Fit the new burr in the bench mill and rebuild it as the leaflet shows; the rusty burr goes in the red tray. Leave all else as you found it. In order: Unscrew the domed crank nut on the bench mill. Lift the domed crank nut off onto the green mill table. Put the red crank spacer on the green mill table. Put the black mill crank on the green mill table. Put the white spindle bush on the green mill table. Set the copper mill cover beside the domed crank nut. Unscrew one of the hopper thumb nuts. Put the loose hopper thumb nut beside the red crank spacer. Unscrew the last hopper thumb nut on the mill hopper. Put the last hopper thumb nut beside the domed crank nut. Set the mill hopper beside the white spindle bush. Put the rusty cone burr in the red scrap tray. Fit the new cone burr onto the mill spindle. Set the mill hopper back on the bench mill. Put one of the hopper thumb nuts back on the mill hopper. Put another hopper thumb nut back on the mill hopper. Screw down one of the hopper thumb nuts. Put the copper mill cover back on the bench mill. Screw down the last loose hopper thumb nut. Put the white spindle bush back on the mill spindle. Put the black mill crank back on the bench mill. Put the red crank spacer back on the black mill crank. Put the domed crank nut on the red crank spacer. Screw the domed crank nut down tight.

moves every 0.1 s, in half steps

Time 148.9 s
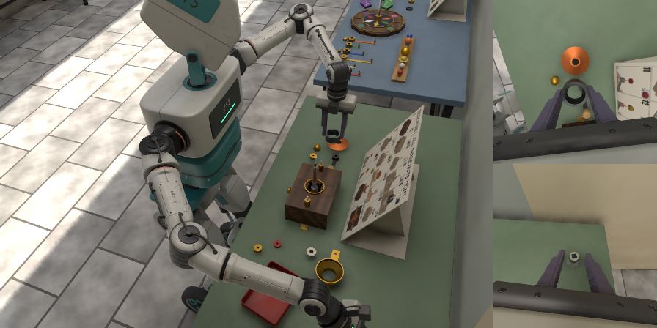C545 R562756330558575469452501412045e454691378 L560749529500600500593500462054e537668600

R500500498498502500500
hold
hold
R504520501
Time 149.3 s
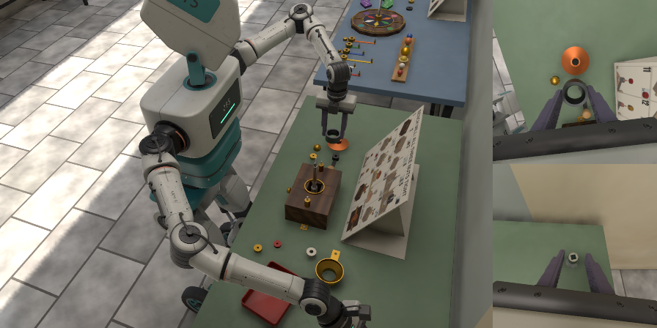C545 R562756330558574467451500413045e454691378 L560749529500600500593500462054e537668600

R506538499
R509542498
R509532496
R509528496
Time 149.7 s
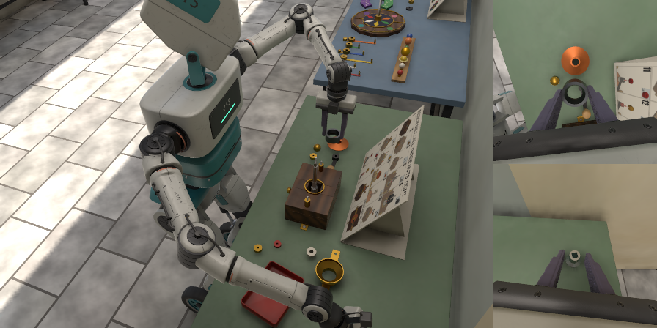C545 R564764329558575468451500413045e458695380 L560749529500600500593500462054e537668600

R510524494
R507514497
hold
R500500500
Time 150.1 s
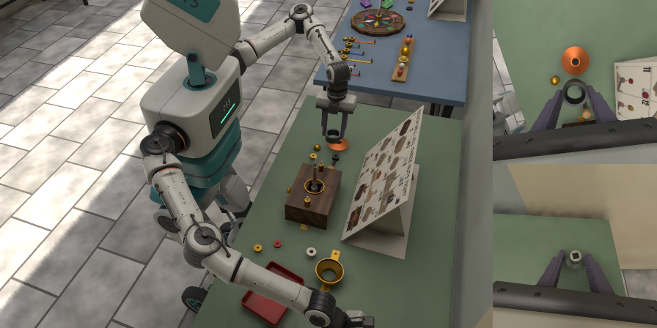C545 R565767329558574467451500413045e460698381 L560749529500600500593500462054e537668600

hold
R500500500500500500467
hold
hold
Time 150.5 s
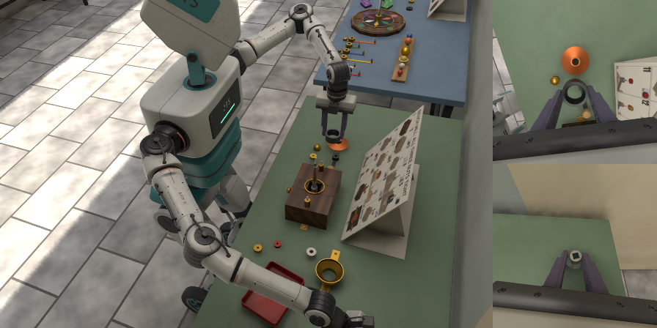C545 R565768328558574467451500413024e460698381 L560749529500600500593500462054e537668600

hold
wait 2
R500496500
R500476502
R498454508500498500500
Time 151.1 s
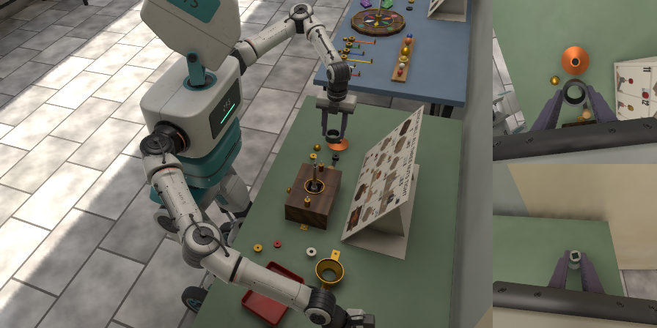C545 R565764329558574468451500413023e460696381 L560749529500600500593500462054e537668600

R493444537500490500500
R488444569500482500500
R485450591500476500500
R482456603502472500500
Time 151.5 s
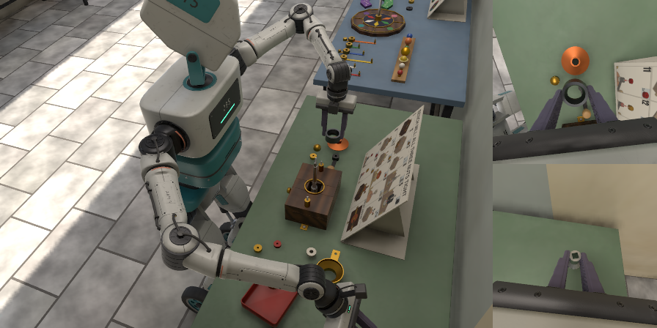C545 R563753345562574476464499407023e450690376 L560749529500600500593500462054e537668600

R483460607502470500500
R481460608502470500500
R481460608500470500500e463482491
R481460608500470500500e470480495 Le500498500
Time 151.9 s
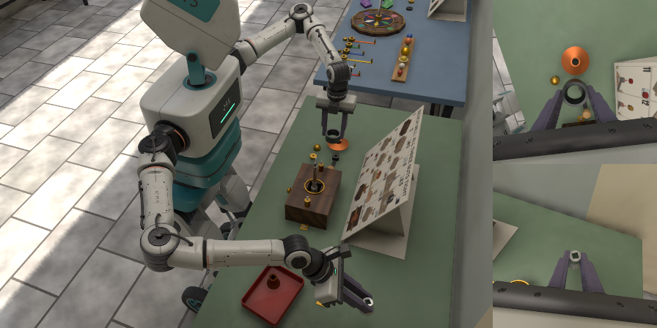C545 R559744368566574490485499401023e440686373 L560749529500600500593500462054e537668600

R482462611502470500500e476484496
R480462610502470500500e482486498
R481460608502470500500
R481460608502470500500
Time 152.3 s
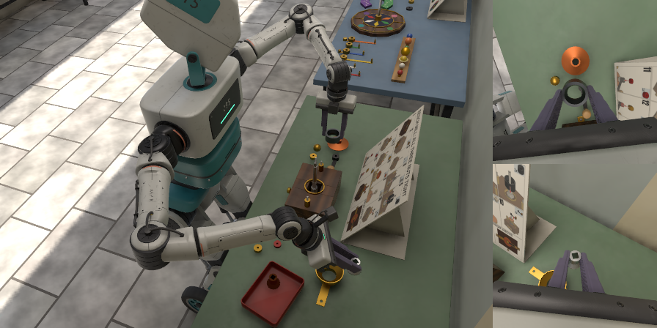C545 R554736391567574505507500400023e436683373 L560749529500600500593500462054e537668600

R481460608500470500500
R479460608500470500500
R478460610502472500500
R479460608502472500500
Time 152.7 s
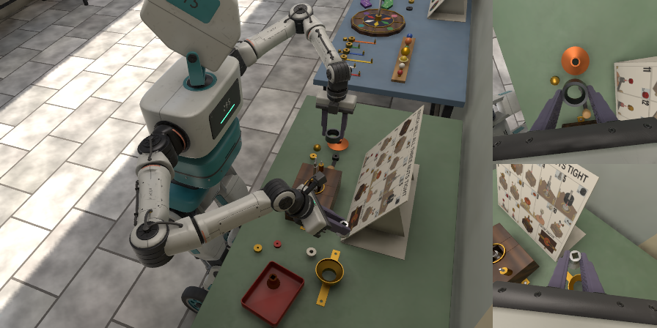C545 R550727415564574519528500404023e437680373 L560749529500600500593500462054e537668600

R479460606500470500500
R479460608500470500500e525478506
R479460608502472500500e533474510
R477460606502472500500
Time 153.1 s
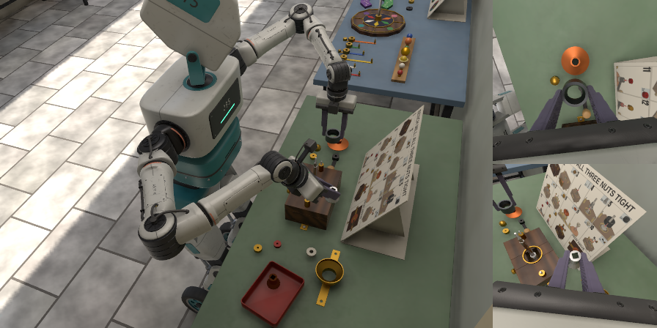C545 R545718439558575532548500412023e443676375 L560749529500600500593500462054e537668599

R477462606500472500500
R477462606500470500500
R477464606502470500500
R477470599502472499500
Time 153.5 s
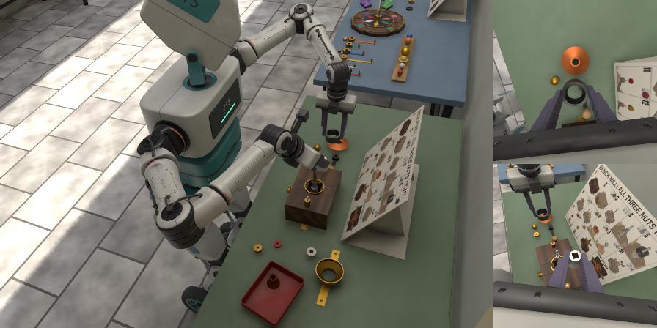C545 R540711462550575544566500425023e453672378 L560749529500600500593500462054e537668599

R481482580500478498500e537484519
R487494555500486500500e525486514
R494498527502492500500
R498498508
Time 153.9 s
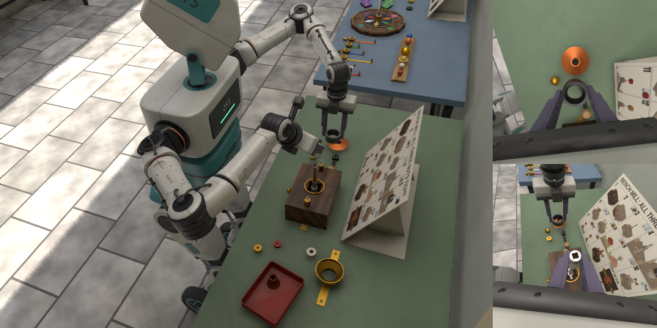C545 R538709472545574549573500432023e459669382 L560749529500600500593500462054e537668600

hold
hold
R500512500
R499524498500502500500
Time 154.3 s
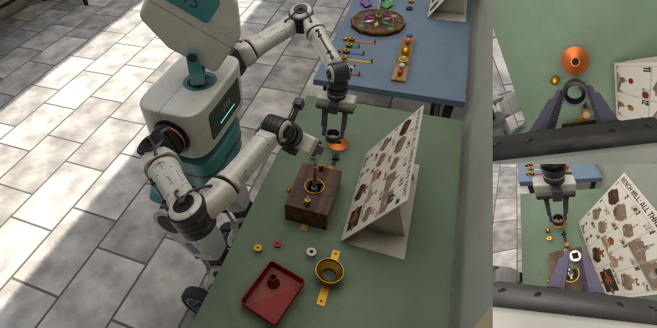C545 R538711472545574549573500432023e459670382 L560749529500600500593500462054e537668600

R499538498
R498548500
R500554500
R500558500
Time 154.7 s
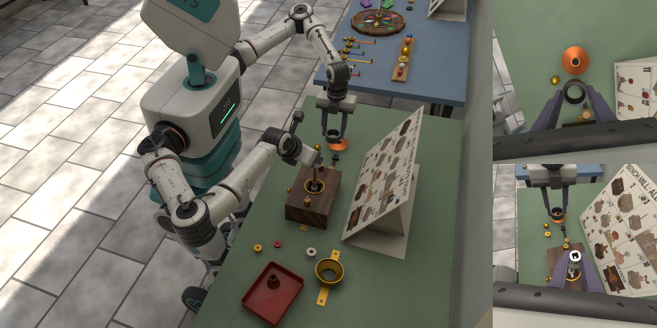C545 R538722472546574549573500431023e459674381 L560749529500600500593500462054e537668600

R498556500
R498556500
R500556500e504520501
R500556500e504520501
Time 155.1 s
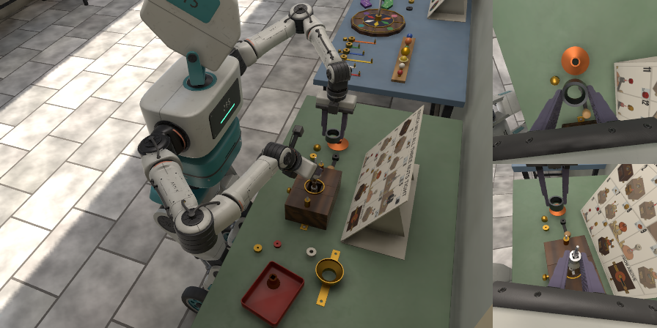C545 R538735472546574549573500431023e460680380 L560749529500600500593500462054e537668600

R498544500e502516500
R498534500
R498524500
R500520500
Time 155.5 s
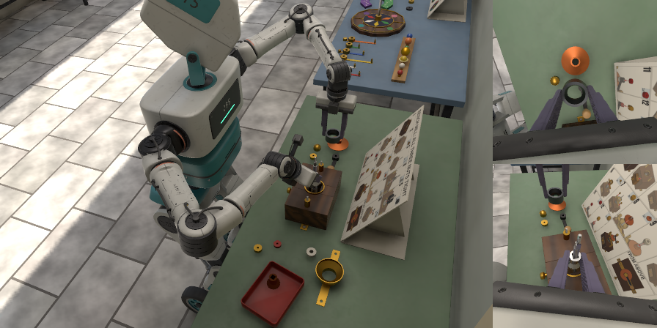C545 R537742472546574549573501431023e460683380 L560749529500600500593500462054e537668600

R500520500
R500520500
R498518500
R500516500
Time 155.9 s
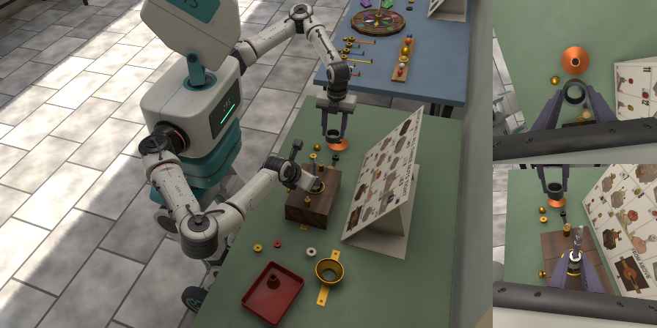C545 R537746472546574549573500431023e460686380 L560749529500600500593500462054e537668600

hold
R500502500
hold
hold
R498502500500500500517
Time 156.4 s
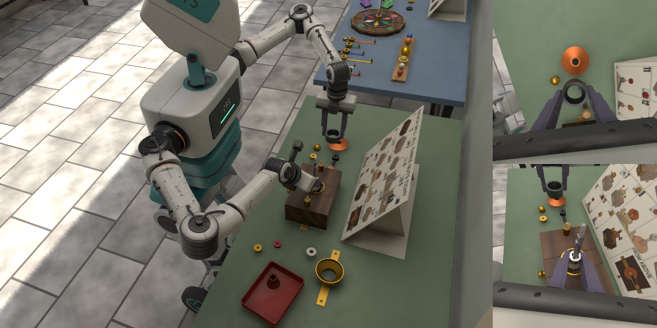C545 R538747472546574549573500431023e461686381 L560749529500600500593500462054e537668600

hold
hold
R500500500
hold
hold
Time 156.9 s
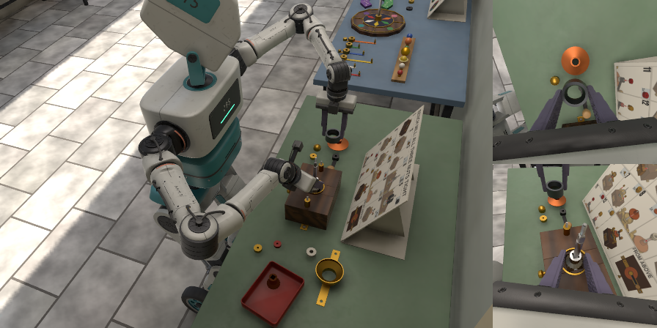C545 R537747472546574549573500431040e460687380 L560749529500600500593500462054e537668600

R500488500
R500464500
R500442500 L496490489
R500424500 L488476471
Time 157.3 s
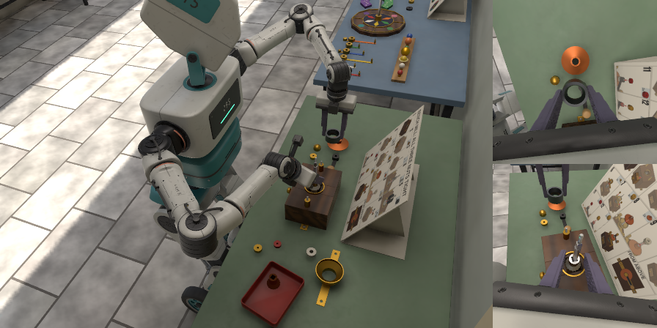C545 R538740472546574549573500431040e460683380 L560749529500600500593500462054e537668599

R500416500e496454501 L479456448
R500414500 L471440430
R500416500 L467432420e516458434
R499420498 L466432416e511454427
